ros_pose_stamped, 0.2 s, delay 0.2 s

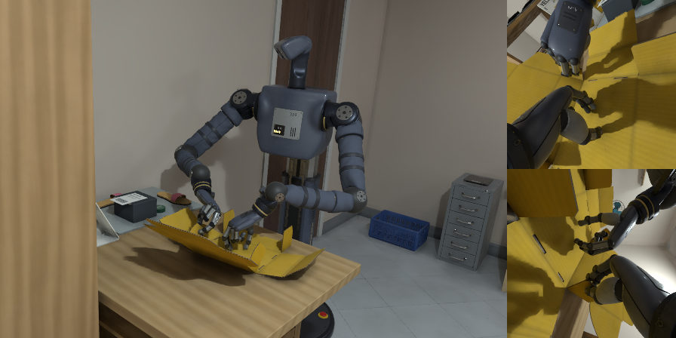R 604 -68 69, 73 -2 -68, 4 100 1, 0, tips 14 41 124, 25 53 125, 7 53 125, -10 43 56, -22 41 51. L 539 42 22, 2 -2 -100, -62 79 -3, 36, tips 16 -21 125, 24 -72 125, 6 -72 125, -10 -40 66, -21 -39 60. Base. Camera 1723 669 661, -86 -43 -27, -46 88 7
right_pose: {position: {x: 0.6036, y: -0.0679, z: 0.0689}, orientation: {x: 0.019, y: 0.917, z: -0.002, w: 0.398}}
right_gripper: {position: 0.0000}
right_thumb: {thumb_x: 0.0141, thumb_y: 0.0414, thumb_z: 0.1242}
right_index: {index_x: 0.0246, index_y: 0.0528, index_z: 0.1246}
right_middle: {middle_x: 0.0065, middle_y: 0.0530, middle_z: 0.1253}
right_ring: {ring_x: -0.0104, ring_y: 0.0430, ring_z: 0.0558}
right_little: {little_x: -0.0219, little_y: 0.0415, little_z: 0.0510}
left_pose: {position: {x: 0.5394, y: 0.0419, z: 0.0215}, orientation: {x: -0.326, y: 0.945, z: -0.013, w: 0.005}}
left_gripper: {position: 0.0357}
left_thumb: {thumb_x: 0.0156, thumb_y: -0.0214, thumb_z: 0.1250}
left_index: {index_x: 0.0235, index_y: -0.0723, index_z: 0.1251}
left_middle: {middle_x: 0.0064, middle_y: -0.0720, middle_z: 0.1249}
left_ring: {ring_x: -0.0099, ring_y: -0.0401, ring_z: 0.0660}
left_little: {little_x: -0.0213, little_y: -0.0391, little_z: 0.0598}
base: {forward: 0.0000, left: 0.0000, turn_left: 0.000}

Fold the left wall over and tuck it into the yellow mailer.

right_pose: {position: {x: 0.6018, y: -0.0691, z: 0.0614}, orientation: {x: 0.018, y: 0.921, z: -0.006, w: 0.390}}
right_gripper: {position: 0.0003}
right_thumb: {thumb_x: 0.0201, thumb_y: 0.0764, thumb_z: 0.1052}
right_index: {index_x: 0.0194, index_y: 0.0375, index_z: 0.1165}
right_middle: {middle_x: 0.0050, middle_y: 0.0345, middle_z: 0.1147}
right_ring: {ring_x: -0.0106, ring_y: 0.0433, ring_z: 0.0556}
right_little: {little_x: -0.0215, little_y: 0.0415, little_z: 0.0509}
left_pose: {position: {x: 0.5377, y: 0.0467, z: 0.1003}, orientation: {x: -0.310, y: 0.950, z: -0.015, w: 0.016}}
left_gripper: {position: 0.0360}
left_thumb: {thumb_x: 0.0148, thumb_y: -0.0212, thumb_z: 0.1241}
left_index: {index_x: 0.0235, index_y: -0.0724, index_z: 0.1251}
left_middle: {middle_x: 0.0064, middle_y: -0.0721, middle_z: 0.1247}
left_little: {little_x: -0.0211, little_y: -0.0391, little_z: 0.0599}
